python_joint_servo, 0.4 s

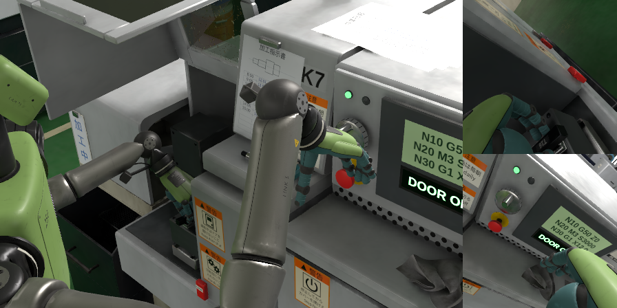R joints 91 31 -52 93 71 -98 30, 580 -117 1274, 0 0 -100, 92 40 0, 96, tips 15 -12 123, 21 106 124, 4 106 125, -13 107 122, -28 104 102. L joints -12 34 29 98 70 -82 -80, 391 471 811, 17 11 -98, -53 85 0, 17, tips 15 -30 125, 24 -61 125, 7 -63 125, -10 -43 56, -22 -42 51. Camera 278 -991 1934, 14 83 -54, 98 -20 -6
right.servo_j([1.596, 0.542, -0.902, 1.616, 1.237, -1.713, 0.525])
right.gripper.move(0.096)
right.move_thumb(0.015, -0.012, 0.123)
right.move_index(0.021, 0.106, 0.124)
right.move_middle(0.004, 0.106, 0.125)
right.move_ring(-0.013, 0.107, 0.122)
right.move_little(-0.028, 0.104, 0.102)
left.servo_j([-0.206, 0.590, 0.502, 1.705, 1.216, -1.431, -1.399])
left.gripper.move(0.017)
left.move_thumb(0.015, -0.030, 0.125)
left.move_index(0.024, -0.061, 0.125)
left.move_middle(0.007, -0.063, 0.125)
left.move_ring(-0.010, -0.043, 0.056)
left.move_little(-0.022, -0.042, 0.051)

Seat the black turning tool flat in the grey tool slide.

right.servo_j([1.596, 0.542, -0.901, 1.617, 1.238, -1.713, 0.526])
left.servo_j([-0.233, 0.565, 0.523, 1.745, 1.205, -1.441, -1.395])
left.gripper.move(0.026)
left.move_thumb(0.015, -0.027, 0.125)
left.move_index(0.024, -0.069, 0.126)
left.move_middle(0.007, -0.066, 0.125)
left.move_ring(-0.010, -0.040, 0.063)
left.move_little(-0.021, -0.039, 0.057)
